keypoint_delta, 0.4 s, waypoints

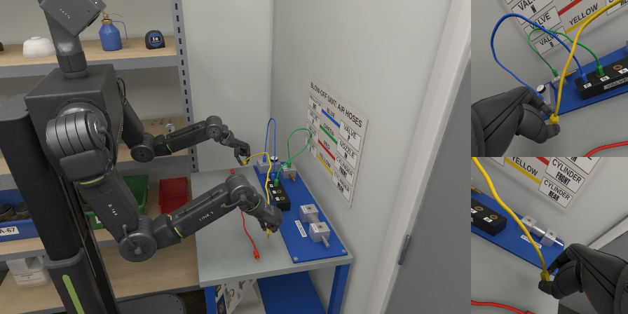R 83 678 733, -5 99 15, 100 5 2, 3, tips 14 28 105, 13 50 105, 6 38 52, -9 36 47, -18 35 42. L 16 675 1123, 12 98 -13, -89 5 -45, 4, tips 13 -28 104, 14 -50 106, 6 -38 53, -8 -36 47, -19 -36 43. Base. Camera 767, -1 50 87, 100 3 0

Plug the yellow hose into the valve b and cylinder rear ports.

R547484512511480569502480565t501512496i502488496r500500500l500500500 L526486451546477450534479452t502484494i503516493m500500500r500500500l500500500 B500500500
